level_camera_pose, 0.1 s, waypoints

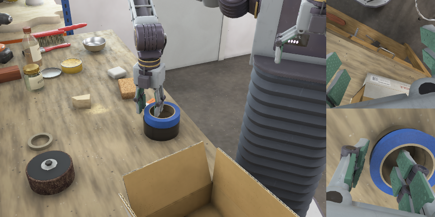R -35 567 840, 0 100 0, 94 0 -35, 46. L 344 345 704, 0 100 0, 94 0 -35, 112. Camera 645, 1 56 83, 100 -1 0
R491642460500600500594500465046 L586586426500600500594500465112

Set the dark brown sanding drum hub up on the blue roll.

R486631455500600500594500465038
